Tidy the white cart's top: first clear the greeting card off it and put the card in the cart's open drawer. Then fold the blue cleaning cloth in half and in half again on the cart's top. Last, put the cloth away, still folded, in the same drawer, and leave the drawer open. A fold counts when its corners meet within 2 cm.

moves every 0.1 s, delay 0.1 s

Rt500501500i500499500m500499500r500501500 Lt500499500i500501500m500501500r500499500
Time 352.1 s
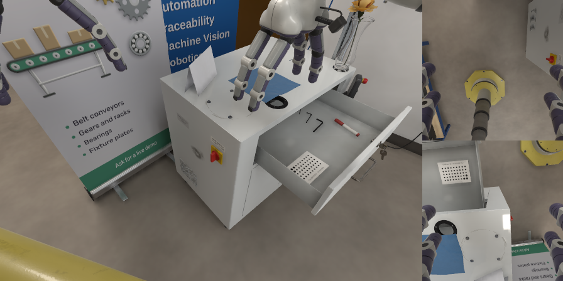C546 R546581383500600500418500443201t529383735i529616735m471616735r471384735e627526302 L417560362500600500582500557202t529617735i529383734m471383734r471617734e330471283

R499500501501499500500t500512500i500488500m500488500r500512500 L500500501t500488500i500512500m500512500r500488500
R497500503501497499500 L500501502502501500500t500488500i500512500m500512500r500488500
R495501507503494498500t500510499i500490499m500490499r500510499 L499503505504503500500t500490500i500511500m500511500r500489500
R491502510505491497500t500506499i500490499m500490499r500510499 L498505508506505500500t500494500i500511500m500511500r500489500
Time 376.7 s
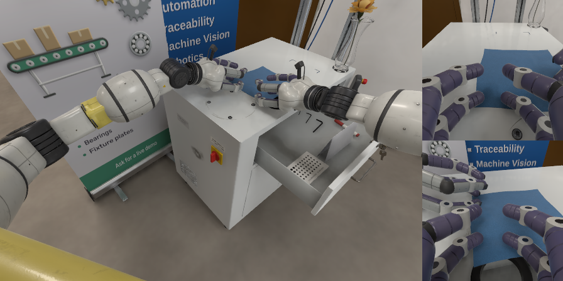C546 R558627453456534583588500547036t529469734i529531735m471531734r471469734e660572288 L530627480574534558562500421032t529529735i529472735m471472735r471529735e378612356

Lm500499500
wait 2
Rt500504501i500494500m500496501r500505500 L501502499t500495500i500505500m500505500r500495500
R500501501 L502501497
Rt500504500i500494500m500495500r500506500 L502501496t500495500i500505500r500495500
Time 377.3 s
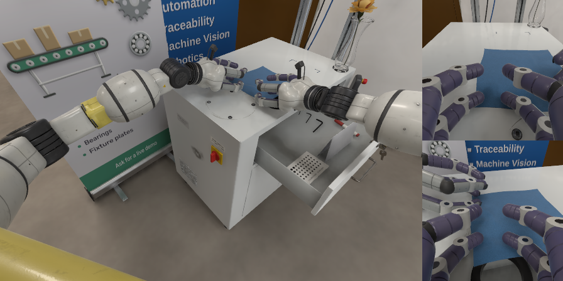C546 R558627453456534583588500547033t529470734i529529735m471530734r471470735e660572288 L530627480574534558562500421030t529528735i529472735m471472734r471528735e378612356

Rt500506500i500494500m500494500r500505500 L502501497t500495500i500505500m500505500r500495500
Ri500494500m500494500r500505500 L502501498t500495500i500505500m500505500r500495500
R500501501t500505500i500494500m500494500r500506500 L502501498t500495500i500505500m500505500r500495500
Rt500505500i500494500m500494500r500506500 L502501497t500495500i500505500m500505500r500495500
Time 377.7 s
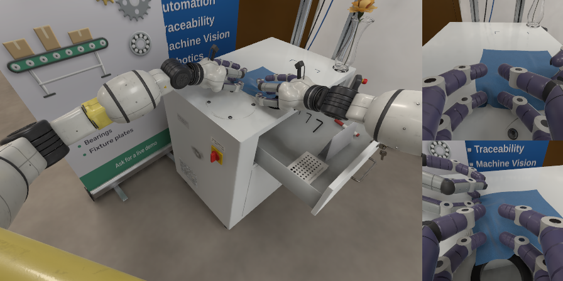C546 R558627453456534583588500547018t529477735i529521735m471524735r471476735e660572288 L531627478574534558562500421015t529520735i529479735m471478735r471521735e378613355

Rt500505500i500494500m500494500r500506500 L502501497t500495500i500505500m500505500r500495500
Rt500505500i500494500m500494500r500506500 L502501498t500495500i500506500m500505500r500495500
R499501501t500505500i500494500m500493500r500506500 L502502498t500495500i500506500m500505500r500494500
Rt500505500i500494500m500493500r500506500 Lt500495500i500506500m500505500r500494500
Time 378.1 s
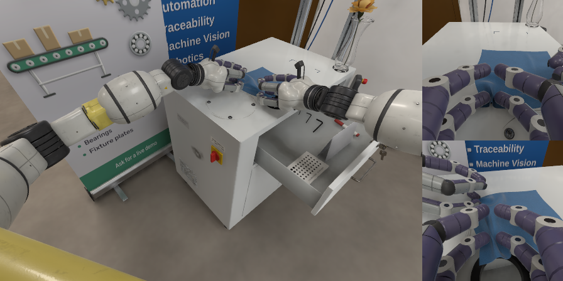C546 R558627453456534583588500547005t529483735i529514735m471517735r471483735e660572288 L532627477574534558562500421003t529514735i529485735m471484735r471516735e378613355

Rt500505500i500494499m500493499r500506499 L501501499499500500500t500495500i500506500m500505500r500494500
R500498498t500506500i500494499m500493499r500506499 L501497499498500501500t500494499i500507499m500506499r500493499
R498493497t500506499m500496499r500507499 L501491499498500503500t500494499m500507499r500492499
R496485494t500504499i500497499r500503499 L501479498496500505500t500495498i500507497m500507497r500493497
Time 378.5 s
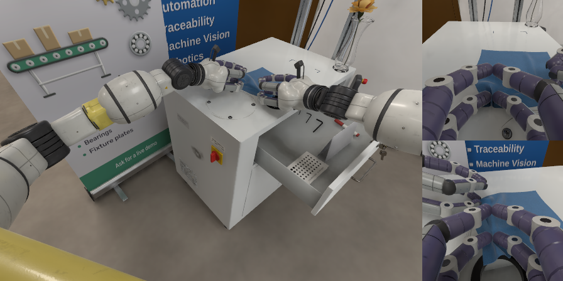C546 R558627453456534583588500547000t529488736i529510736m471512736r471487736e660572288 L532627476574535558562500421000t529510736i529489736m471486736r471512736e378613355

R495478491t500506497i500490496m500490496r500509496 L502468496494500507500t500491496i500515494m500514494r500486494
R495472489t500511495i500483493m500482493r500516493 L502461495492500510500t500485493i500522490m500522490r500479490
R493468488t500516493i500476489m500476489r500523490e506475496 L503456494491500511500t500483492i500526488m500525488r500475488
R492467487t500516492i500475488m500475488r500524488e506472496 L503454494490500512500
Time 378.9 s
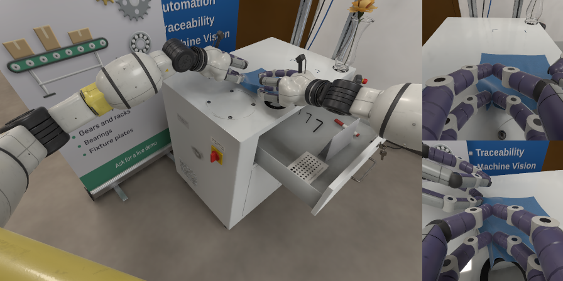C546 R556618450456534583588500547000t529490735i529510736m471512736r471487736e662568286 L532616475570546555562500422000t529509735i529489736m471486736r471512736e381603360

R492467486 L502454494490501512500r500475488
R491468486 L500456493491501512500
R487469484t500516493r500524489 L497458490491500512500
R481472480e503482496 L490464484491500512500
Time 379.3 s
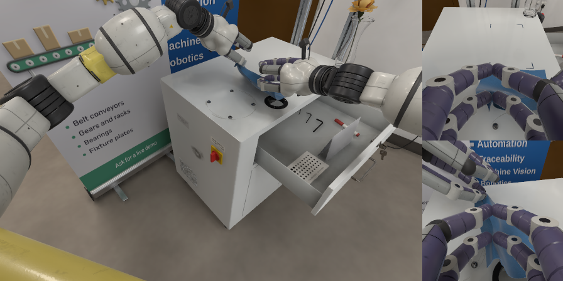C546 R553604444456534583588500547000t529490735i529509736m471512736r471487736e665558284 L532598472561563548561500421000t529509735i529490736m471486736r471511736e390583367

R477475476e502486497 L484469480491500511500
R472478473e501490498 L477475477492500510500
R469480470e498494501 L473478473492500510500
R467479468e497494502 L470479471492500510500
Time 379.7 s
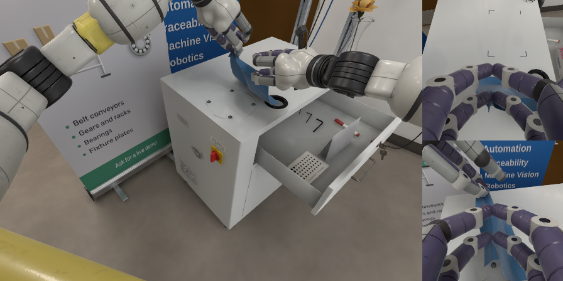C546 R543592434456534583588500547000t529490735i529509736m471512736r471487736e665552283 L525585463551576540562500421000t529509735i529490736m471486736r471511736e393568369

R467479468e496494503 L469479470492500510500
R466480469e493491505 L470480470491500510500
R466481469e492492506 L471481471491500510500
R469482472e492492506 L474483475492501509500
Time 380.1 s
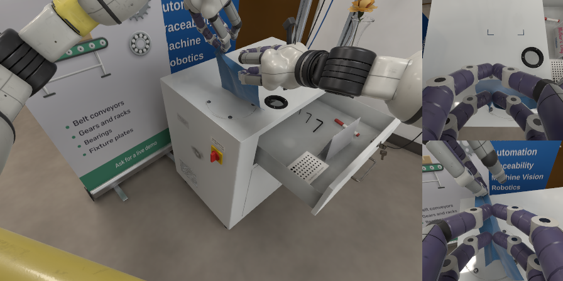C546 R529584420456534583589500547000t529490735i529509736m471512736r471487736e664550284 L512576450540585533562501422000t529509735i529490736m471486736r471511736e388558368

R475485477e493491505 L478485479493501508500
R482490485e494493504 L484490485494500507500
R489494490e497496502 L490494490495500505500
R495498495e498498501
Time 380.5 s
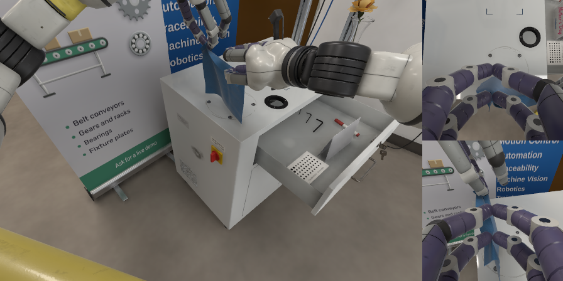C546 R519577410456534583589500546000t529490735i529509736m471512736r471487736e661547287 L502571441532591526562501422000t529509735i529490736m471486736r471511736e386552367

R498499499e499497500 L499499499
Re501498499
hold
hold
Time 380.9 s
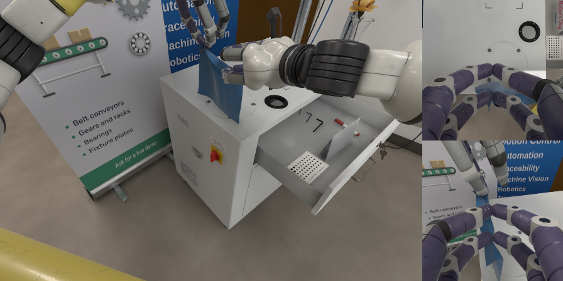C546 R517576409456534583588500547000t529490735i529509736m471512736r471487736e660546287 L500570439530593523562500421000t529509735i529490736m471486736r471511736e387550367

hold
hold
hold
hold
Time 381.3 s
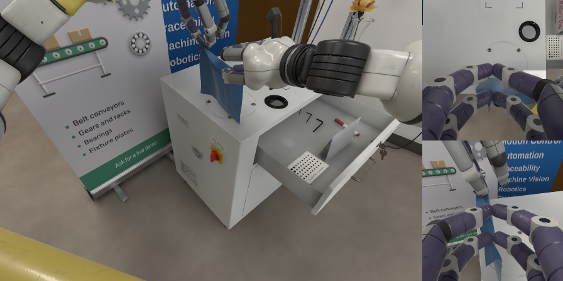C546 R517576409456534583588500547000t529490735i529509736m471512736r471487736e660546287 L500570439529593523562500421000t529509735i529490736m471486736r471511736e388550367

hold
hold
hold
hold
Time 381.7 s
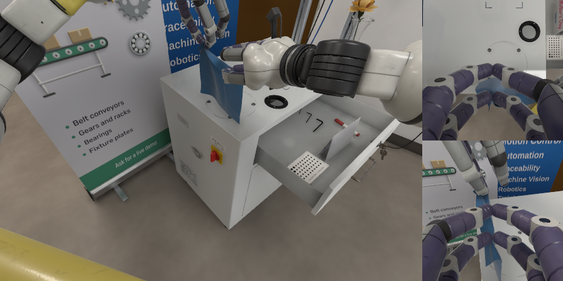C546 R517576409456534583588500547000t529490735i529509736m471512736r471487736e660546287 L500570439529593523562500421000t529509735i529490736m471486736r471511736e388550367

hold
hold
hold
hold
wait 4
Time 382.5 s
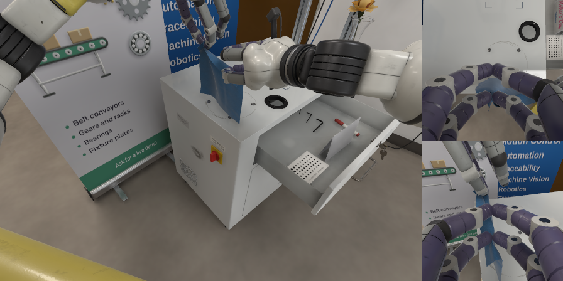C546 R517576409456534583588500547000t529490735i529509736m471512736r471487736e660546287 L500570439529593523562500421000t529509735i529490736m471486736r471511736e388550367

hold
hold
hold
hold
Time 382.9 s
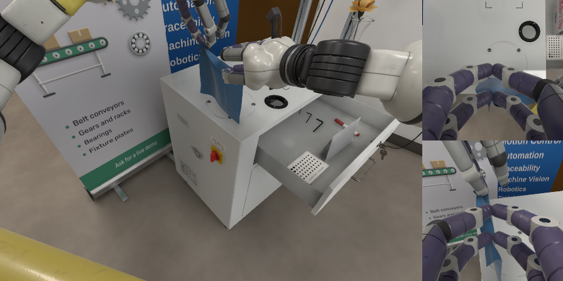C546 R517576409456534583588500547000t529490735i529509736m471512736r471487736e660546287 L500570439529593523562500421000t529509735i529490736m471486736r471511736e388550367

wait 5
R504503503 L504503503
R509507507 L509507507
R515513513 L515514512
R520518516 L520518517
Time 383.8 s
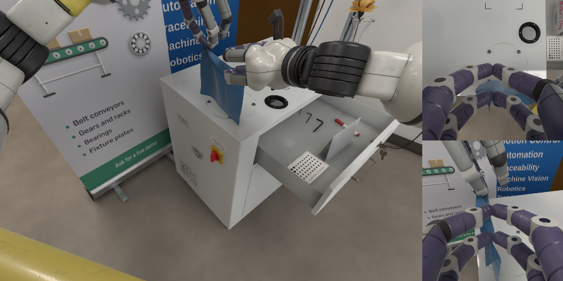C546 R520578411456535583588500547000t529490735i529509736m471512736r471487736e661547286 L503572441530593523562500421000t529509735i529490736m471486736r471511736e389550368

R523520518 L523520518
R524520518e510512493 L523520518
R524520518e508511494 L522520518503500498500
R523522518e507514495 L521521518
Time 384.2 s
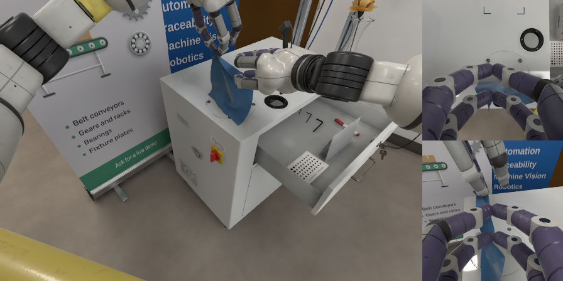C546 R529587418456534583588500547000t529490735i529509736m471512736r471487736e664552284 L512581449529593522561499421000t529509735i529490736m471486736r471511736e399552369

R522524517e507515495 L521522517504499497500
R523522517e505512496 L522522517504499496500
R522522516e504513497 L520521516504500497500
R522523517e504512497 L520522516504500497500
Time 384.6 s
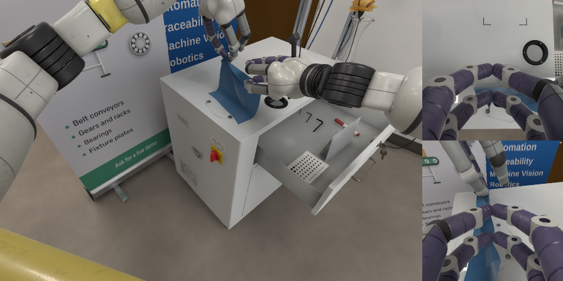C546 R539596426455534583588500548000t529490735i529509736m471512736r471487736e667556282 L522589456533591524562499421000t529509735i529490736m471486736r471511736e406556370

R522521518e504510497 L522521517504499496500
R522525516 L520524516504499496500
R522523517 L520522518504500496500
R520521515 L518520514505500496500
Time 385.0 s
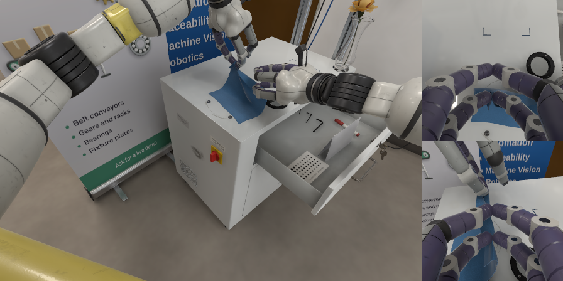C546 R548607433455535582588500548000t529490735i529509736m471512736r471487736e668561281 L531599463537589528562499421000t529509735i529490736m471486736r471511736e413562370

R514517510 L509518507507500493500
R504513503 L498516500509499490500
R494508496 L485514492511499487500
R490505492 L480512485512501485500
